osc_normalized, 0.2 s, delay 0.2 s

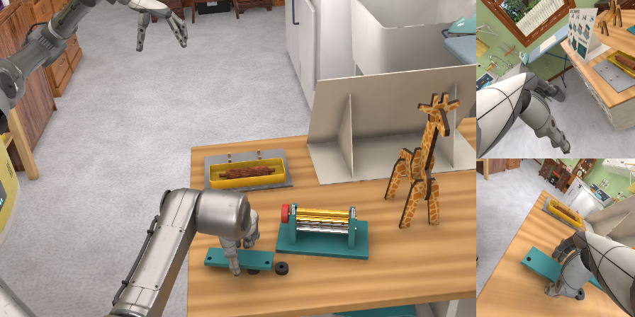R 579 -160 29, 0 1 -100, 36 93 0, 59, tips 12 13 134, 26 88 135, 6 89 136, -11 43 71. L 490 464 266, 0 0 -100, -100 0 0, 104, tips 9 10 133, 25 -112 135, 6 -113 135, -11 -113 131. Camera 510 -903 758, 10 83 -55, 98 -17 -8

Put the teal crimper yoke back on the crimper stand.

[-0.004, -0.002, -0.001, 0.000, 0.000, 0.000, -0.15, 0.000, 0.000, 0.000, 0.000, 0.000, 0.000, 0.000, 0.000, 0.000, 0.000, 0.000, 0.000, 0.000, 0.000, 0.000, 0.000, 0.000, 0.000, -1.00, 0.000, 0.000, 0.000, 0.000, 0.000, 0.000, 0.000, 0.000, 0.000, 0.000, 0.000, 0.000]
